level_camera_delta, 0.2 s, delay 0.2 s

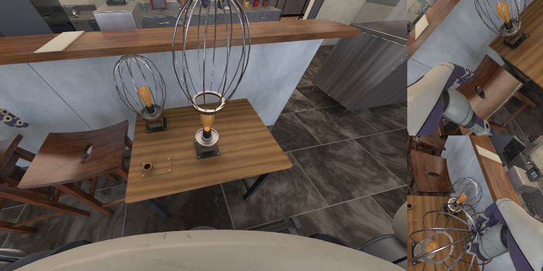R 18 43 408, 0 100 0, -88 0 47, 12, tips 14 26 124, 16 61 125, 6 45 63, -10 42 56, -22 42 51. L -501 269 200, 0 100 0, 2 0 -100, 96, tips 15 12 123, 21 -106 124, 4 -106 125, -13 -107 122, -28 -104 102. Base. Head -1 51. Camera 605, 0 78 63, 100 0 0

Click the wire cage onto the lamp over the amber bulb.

R496499496500499500488t503522494i503480493m500500501r500500500l500500500 L500500500 B500500500
